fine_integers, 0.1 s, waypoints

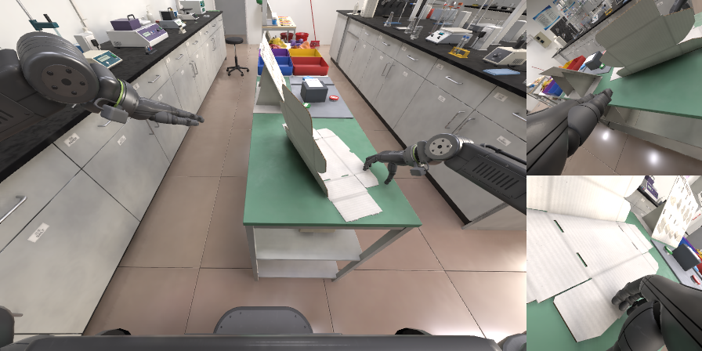R 543 -397 815, 0 -1 -100, 83 56 -1, 67, tips 13 0 105, 18 79 105, 3 79 105, -10 79 102, -23 78 90. L 472 210 1013, 0 0 -100, -82 58 0, 26, tips 46 -87 63, 22 -120 81, 4 -130 85, -14 -119 85, -33 -103 71. Base. Head 0 48. Camera 131 0 1270, 67 0 -75, 0 -100 0
54342,-39651,81520,14750,27712,-180,6658,1262,-44,10479,1760,7865,10546,337,7882,10503,-1050,7867,10242,-2318,7847,9044,47175,21019,101256,14427,-27892,76,2561,4622,-8683,6287,2243,-12049,8116,397,-12959,8521,-1445,-11901,8538,-3346,-10291,7139,0,0,0,-14,8392

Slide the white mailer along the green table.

54189,-39881,81239,14852,27776,-307,6462,1269,-35,10482,1758,7883,10543,310,7395,10587,-1048,7885,10241,-2345,7959,8942,47207,20994,101243,14425,-27888,77,2640,4701,-8679,6296,2251,-12063,8069,321,-13030,8478,-1524,-12137,8198,-3345,-10255,7177,-24,-3,0,-31,8387
